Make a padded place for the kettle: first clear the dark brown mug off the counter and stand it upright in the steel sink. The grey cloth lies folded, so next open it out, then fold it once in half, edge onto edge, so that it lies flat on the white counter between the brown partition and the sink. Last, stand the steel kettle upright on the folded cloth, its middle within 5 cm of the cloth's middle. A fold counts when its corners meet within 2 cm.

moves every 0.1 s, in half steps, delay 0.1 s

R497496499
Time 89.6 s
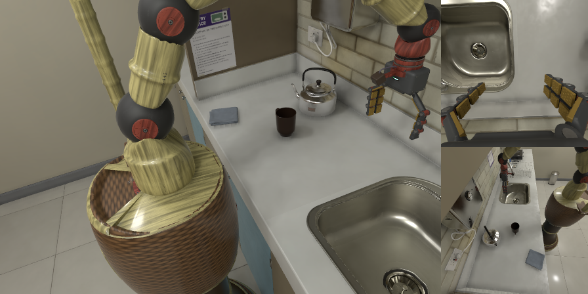C537 R602627425501600500468500595132e515499409

R490498507500496500500
R479502521500490500500
R465506543500484500500
R454506561500476500500
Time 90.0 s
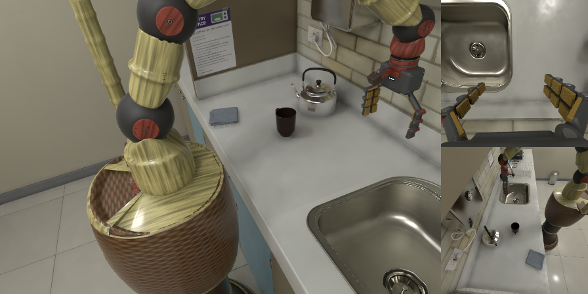C537 R599627428501600500463500593132e514498410

R444510575500470500500
R438512581500468500500
R436512581502468499500
R438512581503466501500
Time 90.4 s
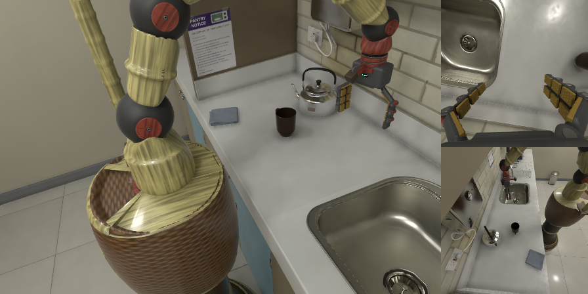C537 R588630445501600499444501583132e509496417

R437512579501466502500
R439512580501466502500
R438514581503466501500
R438512581503468501500
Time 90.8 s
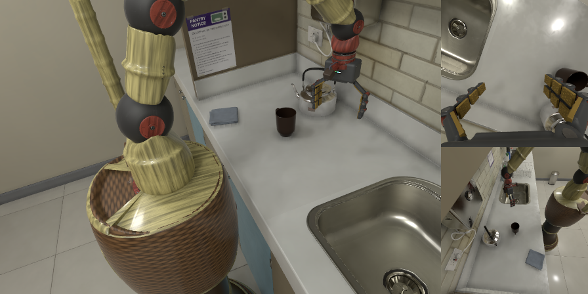C537 R575634463501600499424501566132e504495426

R437512579503468501500
R437512579502466499500
R437512579500466500500
R438512581501468502500
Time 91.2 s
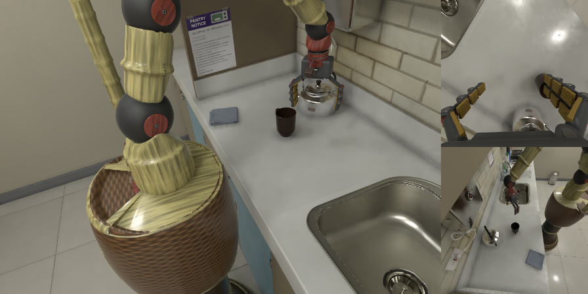C537 R561637481501600499411501545132e499496435

R439516580503468501500
R441524578503466501500
R445530570503476501500
R452536559503490501500
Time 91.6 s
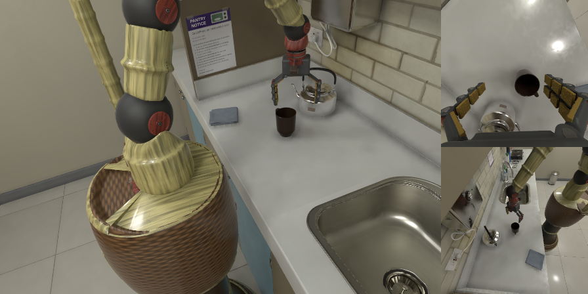C537 R547643500501600499402501521132e494500447

R463534543
R477526526
R487512512
R494502502
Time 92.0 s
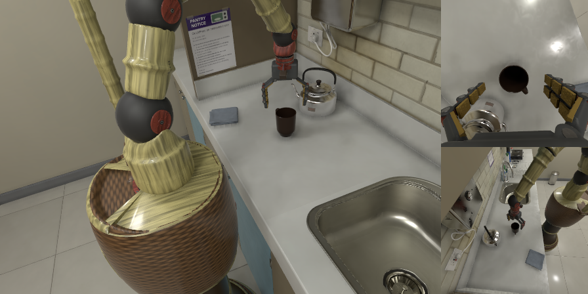C537 R541649508500600500402500520132e493504453

hold
hold
hold
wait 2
R499494496
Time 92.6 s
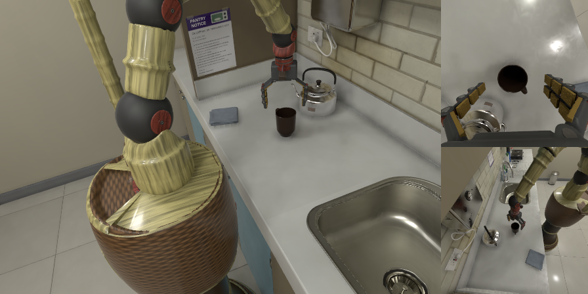C537 R541650508500600500402500520132e493504453

hold
R499494496
hold
R499496496
R499498496500500500497
R499510496
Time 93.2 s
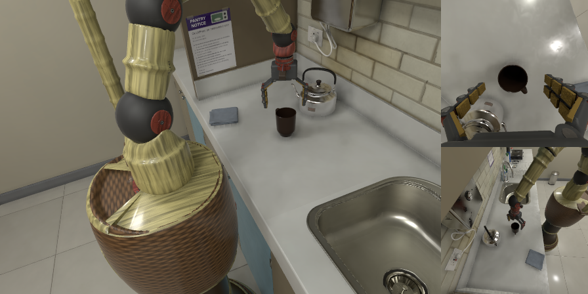C537 R541649508500600500402500520132e493504453

R499526498
R501542497
R501550497500498500486
R499552496
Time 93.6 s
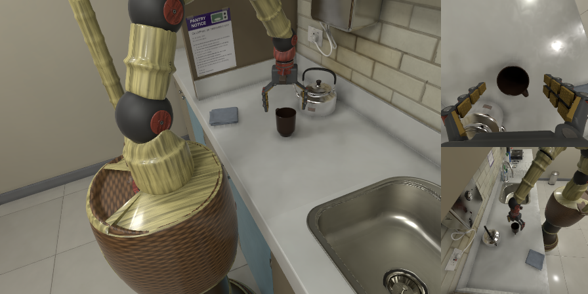C537 R542656508500600500402500520128e496509456

R499548496499500498489
R499538496
R499526496502500499460
R499510496502500499460
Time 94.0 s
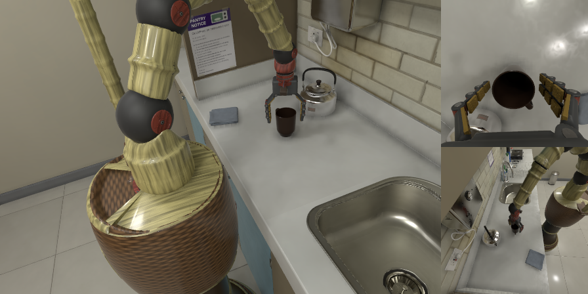C537 R542667508500600499402500520115e498515459

R499502496500500500460
R499498496500500500460
R499496498500500500460
R499496498500500500460
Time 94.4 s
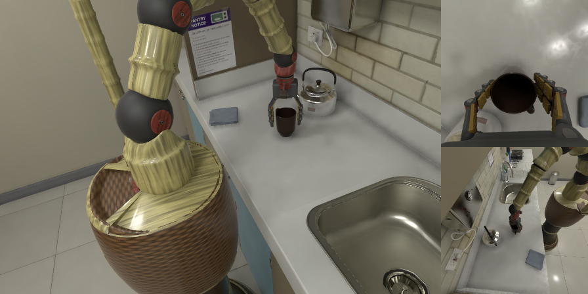C537 R542668507500600499402500520084e499516459

R499496498502500499460
R497496497502500499490
R497496497500500500490
R499496496500500500490
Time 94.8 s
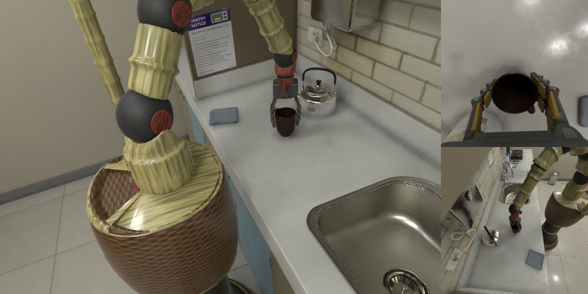C537 R542668508500600500402500520078e499515459

R499496498
hold
hold
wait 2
R501478491
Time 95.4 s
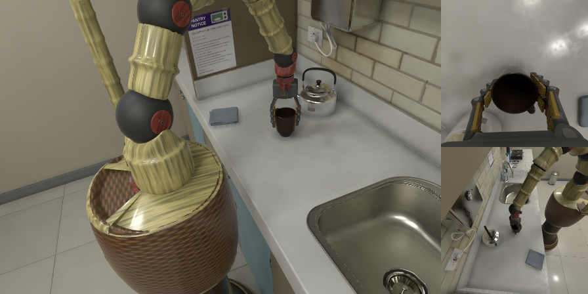C537 R542668508500600500402500520078e499515459

R503458482
R510436465500502500500
R515430447500504500500
R525442427500506500500
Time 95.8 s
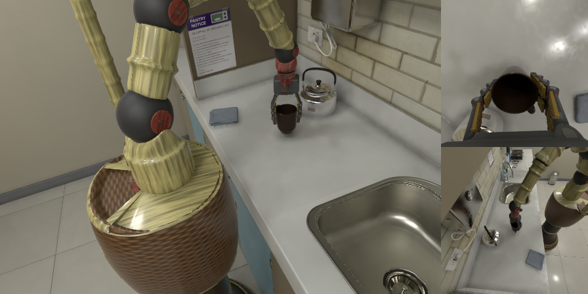C537 R543661504500600500402500520078e497510455

R530464409
R533484399498504501500
R534494397498504501500
R534498397498504501500
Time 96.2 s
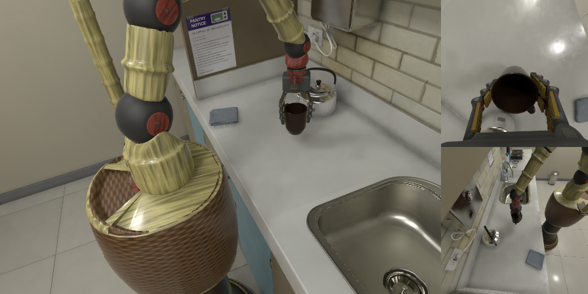C537 R549652486500600500403500523078e498502443

R534496397499504498500
R532496395499504498500
R532494395499504498500
R532496395498504501500
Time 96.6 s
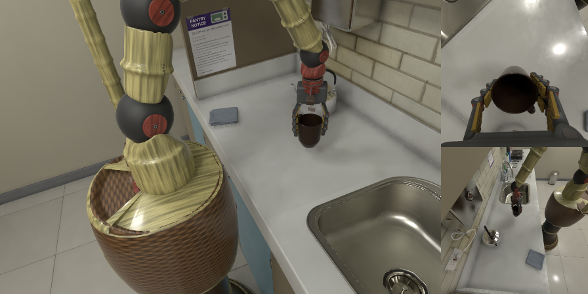C537 R558653462500600501404500526077e503499428

R534498397
R534498397497504499500
R534498397497504499500
R534496397498504501500
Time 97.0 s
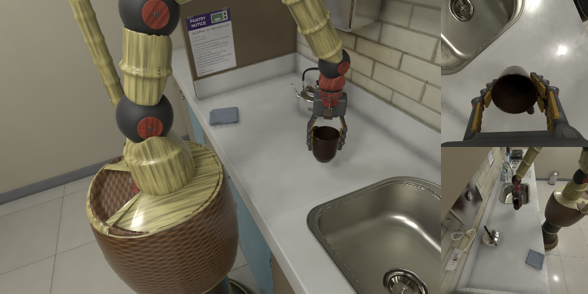C537 R565653440500600500404500529077e507499417

R534496395500504500500
R534498395499504498500
R534498397497504499500
R534496397
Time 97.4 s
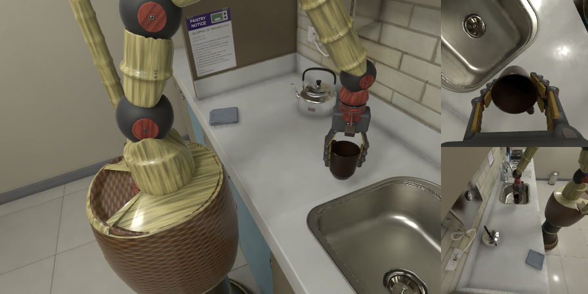C537 R572653421500600501405500531077e510499408

R535496399497504499500
R534500397
R535504399499504498500
R531522406500504500500
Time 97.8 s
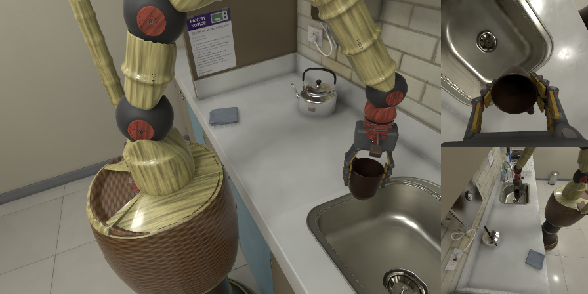C537 R580653399500600500406500534077e514501397

R526544418498504501500
R518572446497502499500
R509594474
R500604494
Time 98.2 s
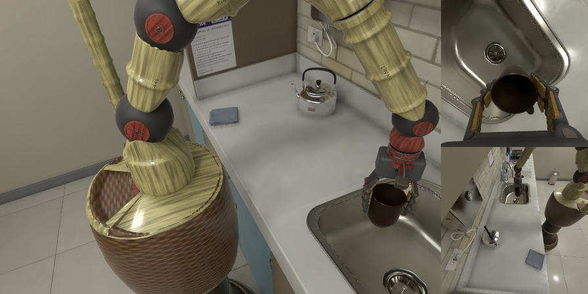C537 R586662381499600501407499536077e522510387

R496604501
R496604501
R496604501
R497598503
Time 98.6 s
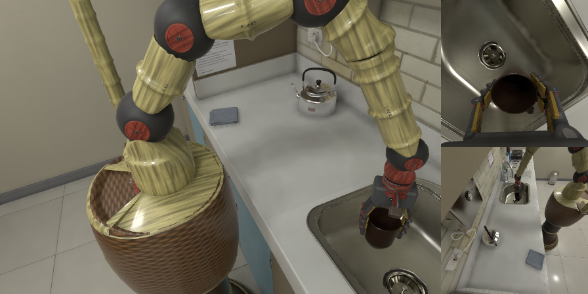C537 R586685380499600500407499536077e532526385

R497586503
R497562505
R497538503
R497516503
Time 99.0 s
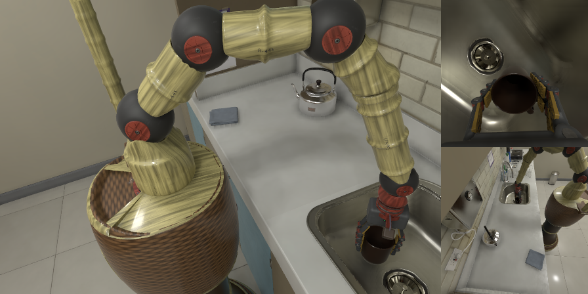C537 R586705380500600500407500536077e539543385

hold
hold
hold
hold
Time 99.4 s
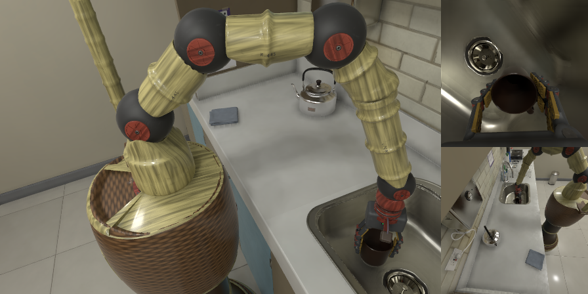C537 R586706380500600500407500536077e539543385

hold
R497496503
R495496504
hold
hold
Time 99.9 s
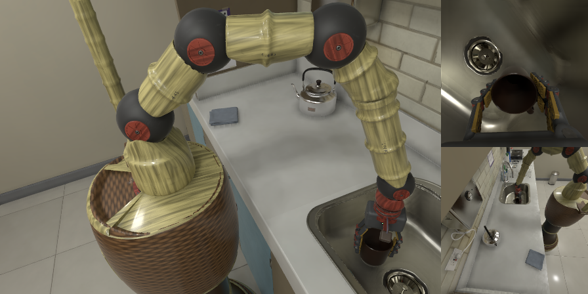C537 R586706380500600500407500536077e539543385

hold
R498498501
R498504501
R498508501
R498508501
R498506501
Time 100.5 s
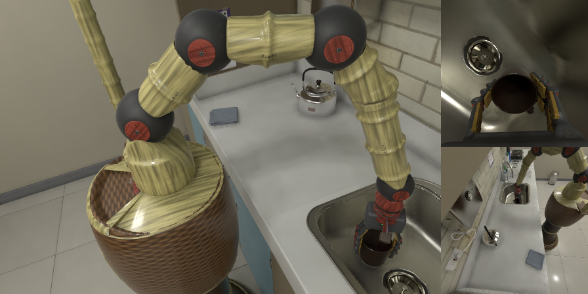C537 R586708380500600500407500536077e539545385

R497506503
R498496501
hold
hold
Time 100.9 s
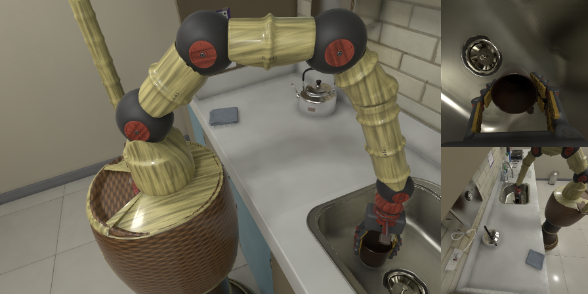C537 R586709380500600500407500536077e540546385

hold
hold
R496496501
R496496501500500500531
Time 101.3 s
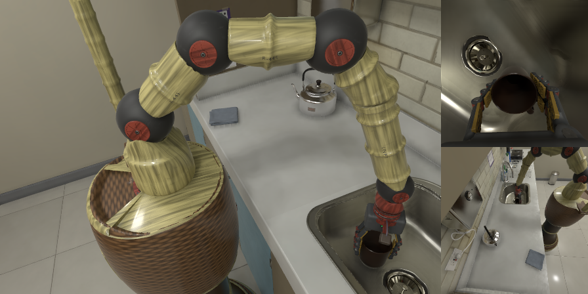C537 R586709380500600500407500536077e540546385

R497496503
hold
hold
hold
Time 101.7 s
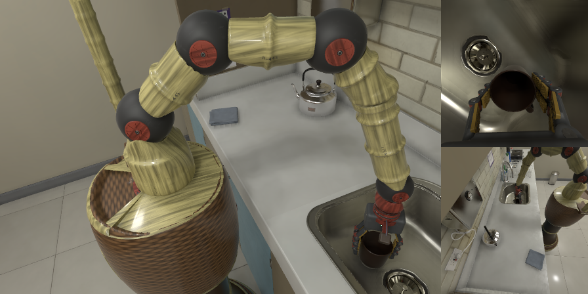C537 R586709381500600500407500536092e540546385

hold
hold
hold
hold
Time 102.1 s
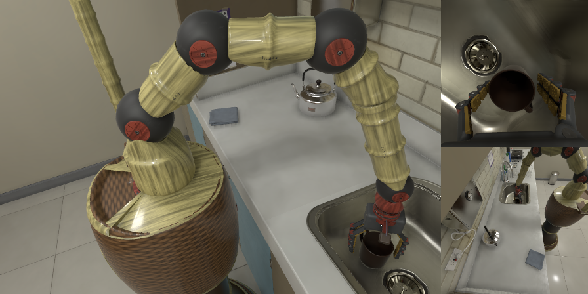C537 R586709381500600500407500536109e540546385

hold
R498476501
R498454501
R500426500
R497408499500500500496
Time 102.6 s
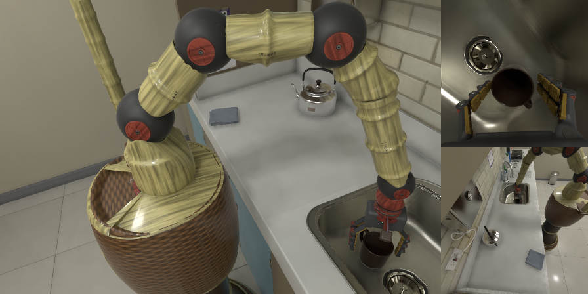C537 R586705381500600500407500536109e538542385

R499392498500498500500
R498388501500496500492
R495386506501496502500
R490390516501494502487
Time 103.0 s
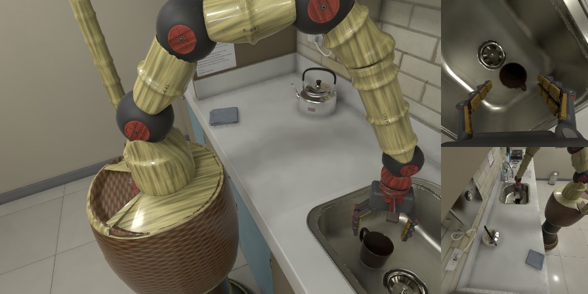C537 R586681380501600500406501534107e528520386

R474406538501494502500
R456426560499494503494
R443454579498494501500
R436476588500494500496
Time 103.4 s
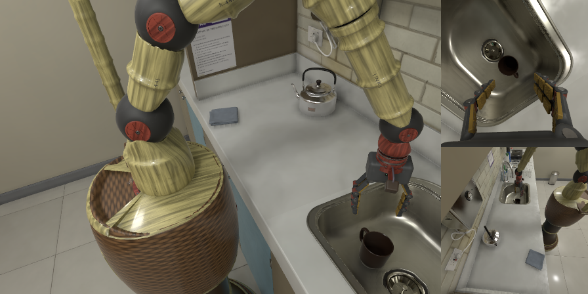C537 R581664387500600500405500531093e520509391

R432488591501494502500
R434490590501496502495
R434492590501496502500
R432492589503494501495
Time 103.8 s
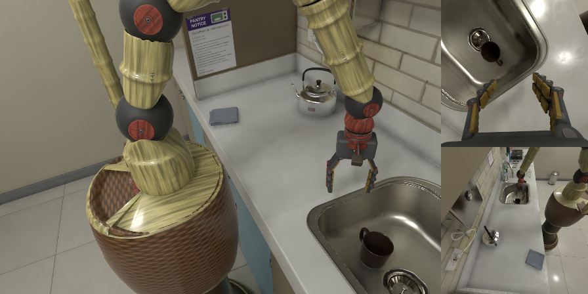C537 R568661406501600499404501528086e512502402

R432492589503494501500
R432492589503496501496
R434492590503496501500
R436494590503494501496
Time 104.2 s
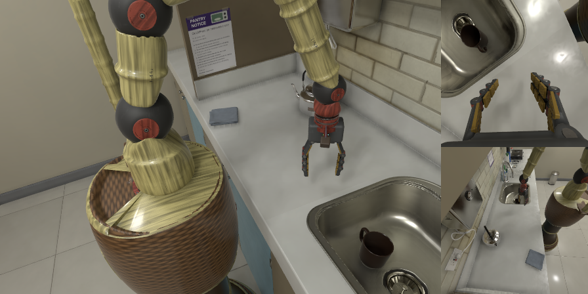C537 R552659428501600499403501524077e503498415

R436494588501494502500
R434492588501496502496
R434492588503496501500
R434492588503494501496
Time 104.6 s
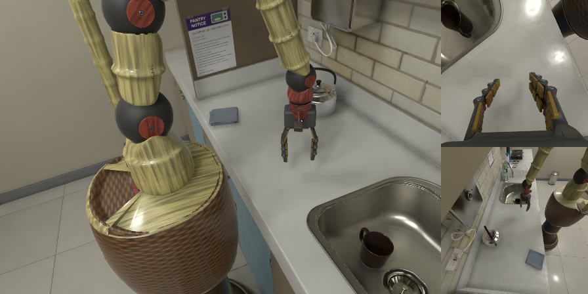C537 R538658447501600499402501521070e495496426

R434492588503494501500
R436492588503496501496
R436494588503496501500
R436492588503494501496
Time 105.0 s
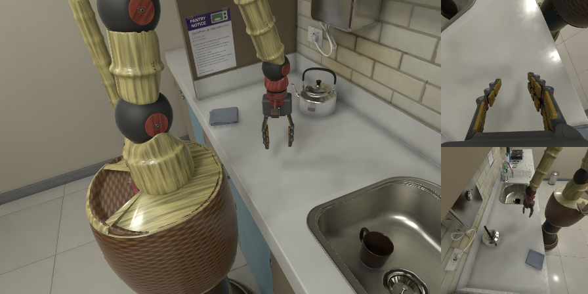C537 R524657467501600499401501517063e486495436

R434492588503494501500
R434492590503496501496
R436492590501496502500
R436492590501494502496
